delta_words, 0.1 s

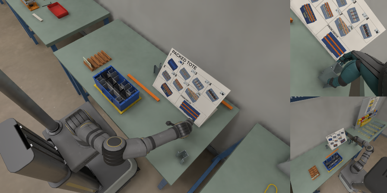R 234 949 379, 1 100 0, 70 -1 72, 52, tips 13 7 105, 18 72 106, 4 71 105. Base. Camera 1031, 0 85 52, 100 0 0

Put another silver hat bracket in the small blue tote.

R right 0 close 6t500504500i500497500m500496500 B500500500
